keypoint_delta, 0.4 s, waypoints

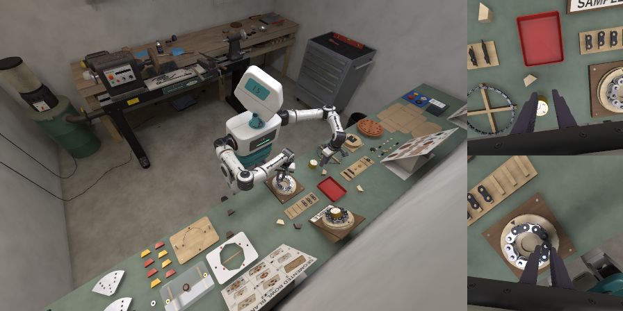R 294 1142 687, 0 100 -1, -99 0 17, 20. L 589 1088 772, -1 100 0, -84 0 -55, 32. Base. Camera 2095, -1 79 61, 100 1 0

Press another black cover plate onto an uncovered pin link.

R496517506480499505520499499 L500500500500500500500500500 B500500500
